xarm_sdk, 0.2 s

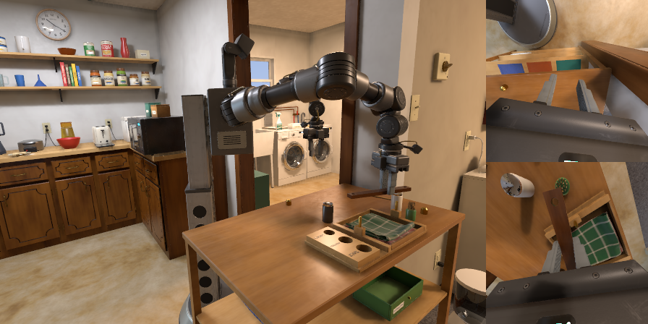R 544 -449 976, 0 0 -100, 18 -98 0, 23. L 439 -33 1026, 0 0 -100, 97 22 0, 38. Base. Camera 35 -1269 1273, 5 98 -21, 100 -6 -4
right.set_servo_cartesian([544.1, -449.0, 976.2, -179.8, 0.1, 10.2])
right.set_gripper_position(176)
left.set_servo_cartesian([439.4, -33.4, 1026.5, -179.8, 0.0, 103.0])
left.set_gripper_position(292)
base.move(0.0, 0.0, 0.0)

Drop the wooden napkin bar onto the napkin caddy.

right.set_servo_cartesian([521.7, -482.0, 976.9, -179.8, 0.1, 19.7])
right.set_gripper_position(0)
left.set_servo_cartesian([439.2, -33.1, 1026.5, -179.8, 0.1, 103.0])
